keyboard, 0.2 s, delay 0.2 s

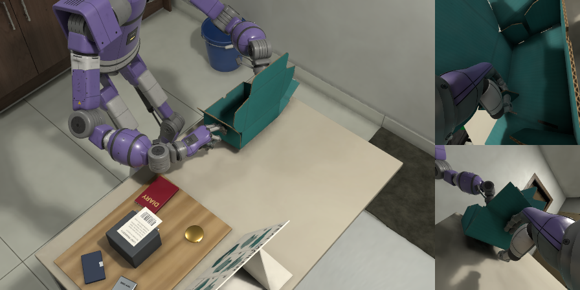R -41 1368 1124, 63 68 37, 59 -73 34, 52, tips 15 13 124, 24 80 126, 7 82 125, -10 40 66. L 129 1409 1286, 14 99 -8, 0 8 100, 0, tips 16 -35 106, 20 -49 106, 7 -45 59, -10 -43 55. Base. Camera 2246, -2 78 63, 100 3 0

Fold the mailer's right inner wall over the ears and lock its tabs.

R> a9 f11 s9 e4 l1 z5 index 0 -1 0 L> d3 r1 s4
